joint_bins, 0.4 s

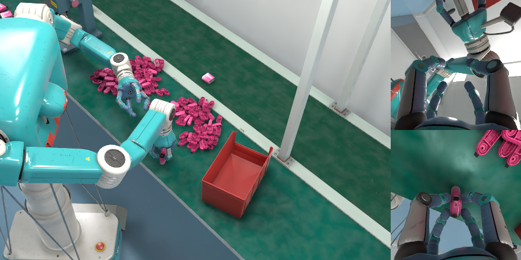R joints 71 2 -74 59 68 -82 129, 448 50 42, 0 -2 -100, 52 -86 2, 27, tips 0 -20 122, 20 0 122, 0 20 122, -22 0 122. L joints 0 47 -27 122 -58 29 26, 352 128 188, 35 -94 -1, 89 33 -31, 50, tips 0 32 123, 31 0 123, 0 -31 123, -31 0 123. Torso joints 449. Camera 539 -938 1376, 1 64 -77, 100 2 3

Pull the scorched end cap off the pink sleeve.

128 128 128 128 128 128 128 79 128 125 128 131 128 128 128 131 128 125 128 129 128 128 128 128 128 128 128 101 128 128 128 128 128 128 128 128 128 128 128 128 128
